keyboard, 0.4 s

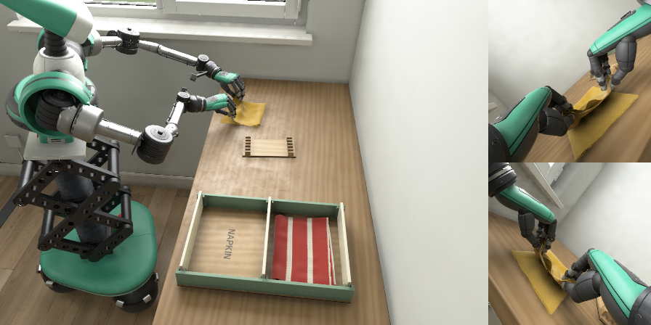R -50 930 1376, 54 82 20, 77 -58 28, 0, tips 16 36 124, 22 49 125, 5 47 125, -13 47 122, -27 49 110. L -24 931 1484, 48 81 -32, -67 58 46, 0, tips 16 -48 121, 21 -58 126, 3 -55 125, -13 -50 121, -28 -51 109. Base. Camera 975, 0 66 75, 100 0 0

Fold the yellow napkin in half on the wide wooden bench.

R> a9 f9 w3 L> a9 f8 w2
